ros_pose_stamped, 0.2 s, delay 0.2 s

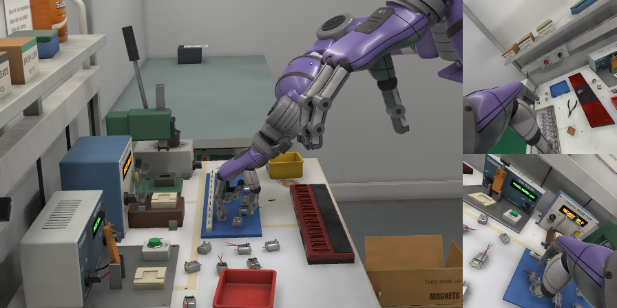R 470 -353 44, 0 0 -100, 91 -42 1, 22, tips 15 21 125, 15 73 125, 6 44 74, -10 40 66. L 534 264 370, 0 0 -100, -100 0 0, 96, tips 15 12 123, 21 -106 124, 4 -106 125, -13 -107 122. Base. Camera 903 948 570, -30 -91 -28, -95 32 -3
right_pose: {position: {x: 0.4698, y: -0.3525, z: 0.0442}, orientation: {x: 0.842, y: 0.539, z: 0.002, w: 0.002}}
right_gripper: {position: 0.0224}
right_thumb: {thumb_x: 0.0150, thumb_y: 0.0209, thumb_z: 0.1247}
right_index: {index_x: 0.0153, index_y: 0.0730, index_z: 0.1252}
right_middle: {middle_x: 0.0062, middle_y: 0.0436, middle_z: 0.0744}
right_ring: {ring_x: -0.0101, ring_y: 0.0403, ring_z: 0.0659}
left_pose: {position: {x: 0.5340, y: 0.2636, z: 0.3702}, orientation: {x: 0.707, y: -0.707, z: 0.001, w: 0.000}}
left_gripper: {position: 0.0960}
left_thumb: {thumb_x: 0.0150, thumb_y: 0.0120, thumb_z: 0.1231}
left_index: {index_x: 0.0211, index_y: -0.1057, index_z: 0.1242}
left_middle: {middle_x: 0.0040, middle_y: -0.1062, middle_z: 0.1253}
left_ring: {ring_x: -0.0126, ring_y: -0.1069, ring_z: 0.1215}
base: {forward: 0.0000, left: 0.0000, turn_left: 0.000}

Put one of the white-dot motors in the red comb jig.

right_pose: {position: {x: 0.4697, y: -0.3523, z: 0.0344}, orientation: {x: 0.842, y: 0.539, z: 0.002, w: 0.002}}
right_gripper: {position: 0.0228}
right_thumb: {thumb_x: 0.0148, thumb_y: 0.0206, thumb_z: 0.1247}
right_index: {index_x: 0.0152, index_y: 0.0732, index_z: 0.1252}
right_middle: {middle_x: 0.0061, middle_y: 0.0440, middle_z: 0.0737}
right_ring: {ring_x: -0.0101, ring_y: 0.0403, ring_z: 0.0660}
base: {forward: 0.0001, left: 0.0001, turn_left: 0.000}
